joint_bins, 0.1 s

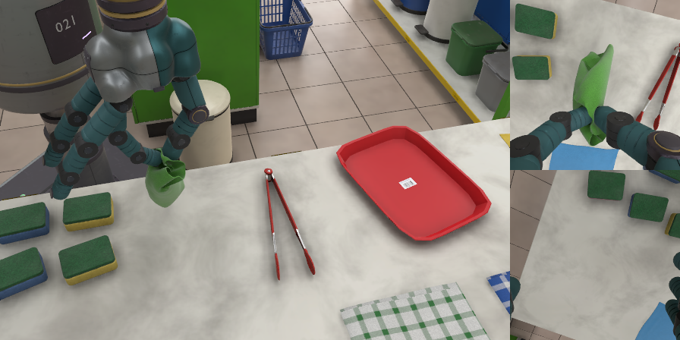R joints 43 26 3 97 -23 46 -96, 522 -663 276, 0 0 -100, 34 94 0, 202, tips 0 -119 232, 37 116 235, 0 116 235, -37 116 235. L joints -20 66 25 75 -47 62 -60, 678 -261 255, 2 0 -100, 54 84 1, 0, tips 0 13 232, 37 -164 206, 0 -15 235, -37 -164 206. Torso joints 236. Camera 1102 -657 797, -37 58 -72, 85 53 0

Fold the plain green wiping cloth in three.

128 128 128 128 128 128 128 255 128 128 128 128 128 128 128 128 128 128 128 128 128 128 128 128 128 128 128 0 128 128 128 128 128 128 128 128 128 128 128 128 128
